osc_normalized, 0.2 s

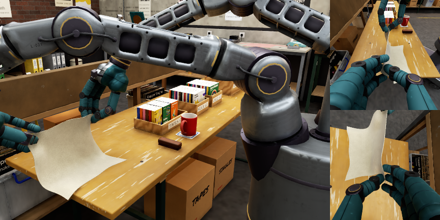R 473 681 170, -4 49 -87, 67 66 34, 0, tips 0 -15 232, 37 2 234, 0 10 236, -37 -1 232. L 280 883 170, 58 -57 -58, -71 -71 0, 0, tips 0 10 230, 37 2 232, 0 -17 238, -37 -3 232. Camera -665 612 580, 92 -19 -33, -20 -98 1

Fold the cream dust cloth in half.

[-0.043, -0.047, -0.056, 0.057, -0.057, -0.002, 1.00, 0.000, 0.000, 0.000, 0.000, 0.000, 0.000, 0.000, 0.000, 0.000, 0.000, 0.000, 0.000, -0.049, -0.063, -0.046, 0.114, -0.122, -0.013, 1.00, 0.000, 0.000, 0.000, 0.000, 0.000, 0.000, 0.000, 0.000, 0.000, 0.000, 0.000, 0.000]
